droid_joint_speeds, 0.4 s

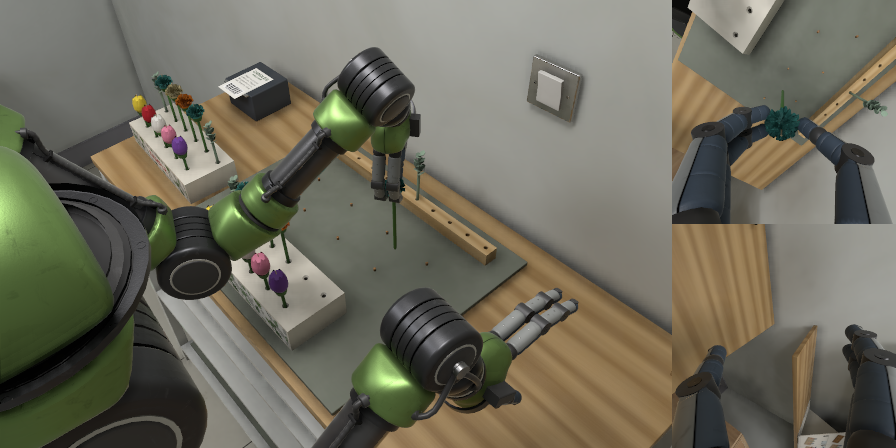R joints 4 -7 138 -3 -108 -4, 521 -259 234, 88 -6 -47, 47 4 88, 126, tips 0 -75 146, 12 74 147, -12 74 147. L joints -21 27 104 -34 -103 -139, 597 82 243, 1 0 -100, 82 58 1, 29, tips 0 23 146, 12 -23 146, -12 -23 146. Torso joints 704. Base. Camera 103 -487 909, 39 59 -70, 78 -62 -8

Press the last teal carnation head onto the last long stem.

[0.00, 0.00, 0.00, 0.00, 0.00, 0.00, 0.00, 0.000, 0.000, 0.000, 0.000, 0.000, 0.000, 0.000, 0.000, 0.000, 0.04, -0.44, 0.75, -0.04, -0.24, -0.21, 0.88, 0.000, 0.000, 0.000, 0.000, 0.000, 0.000, 0.000, 0.000, 0.000, 0.000, 0.000, 0.000, 0.000]
